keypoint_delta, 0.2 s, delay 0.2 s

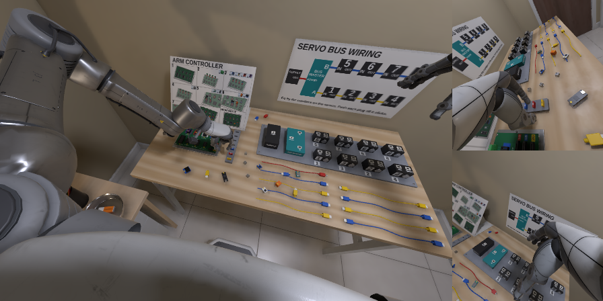R 485 259 349, -30 96 2, 8 0 100, 104, tips 9 -10 133, 25 112 135, 6 113 135, -11 113 131. L -13 577 421, 3 100 0, -99 3 -16, 13, tips 15 -30 134, 17 -71 135, 7 -47 80, -11 -43 71. Base. Head 14 54. Camera 648, 0 82 58, 100 0 0

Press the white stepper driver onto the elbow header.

R501500500m500500500 L579503423504500498492501510t500500500i500500500m500500500r500500500 B500500500 E500500
